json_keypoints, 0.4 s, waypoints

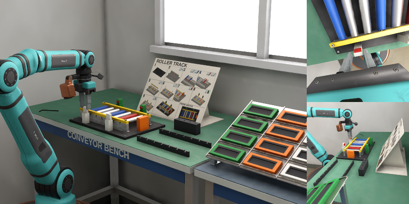R 276 156 915, 0 0 -100, 29 -96 0, 34. Base. Camera -496 -1936 1508, 46 85 -25, 88 -48 -1
{"arm": {"points": [275.9, 155.5, 1034.7, 267.9, 181.8, 914.8, 283.7, 129.8, 914.6]}, "base": [0.0, 0.0, 0.000]}

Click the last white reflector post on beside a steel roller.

{"arm": {"points": [242.3, 146.0, 1122.3, 228.5, 191.6, 1002.4, 255.9, 100.9, 1002.2]}}
